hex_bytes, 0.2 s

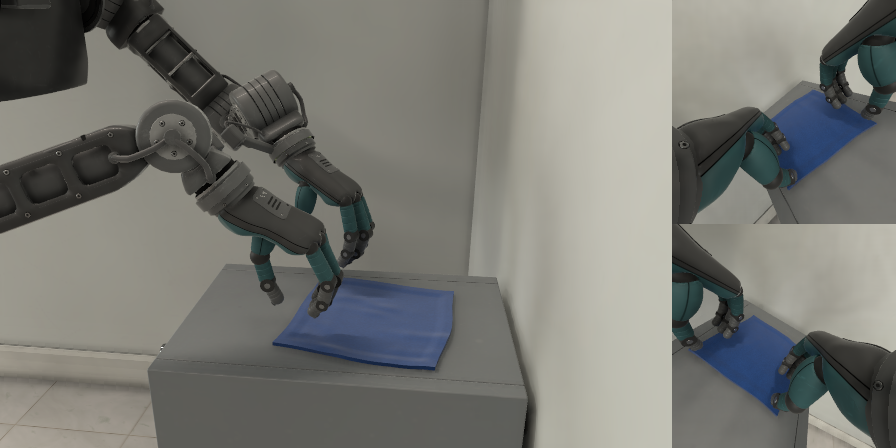R -48 317 615, 5 99 10, 99 -3 -15, 31, tips 15 24 124, 21 70 126, 4 71 126, -12 72 122. L -13 322 743, -1 99 -11, -91 3 42, 31, tips 15 -24 124, 21 -70 126, 4 -71 126, -12 -72 122. Base. Camera 994, 0 35 94, 100 1 0

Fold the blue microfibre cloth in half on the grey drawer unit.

80C80181D800800800A5380080080080080080080080080080080080080C806810800800800A6F800800800800800800800800800800800800800800800
